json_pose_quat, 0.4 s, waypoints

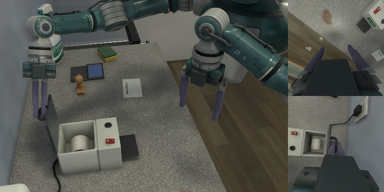R 510 -369 1113, 44 22 -87, 70 -69 17, 8. L 295 -2 1156, 0 0 -100, 0 -100 0, 80. Camera 838 197 1647, -64 -44 -63, -56 83 0
{"right": {"position": [0.510, -0.369, 1.113], "rotation": [0.014, -0.884, -0.391, -0.254], "gripper": 0.008}, "left": {"position": [0.295, -0.002, 1.156], "rotation": [0.000, 1.000, 0.000, 0.000], "gripper": 0.080}}

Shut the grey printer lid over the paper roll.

{"right": {"position": [0.490, -0.349, 1.116], "rotation": [0.009, -0.885, -0.387, -0.259], "gripper": 0.005}}
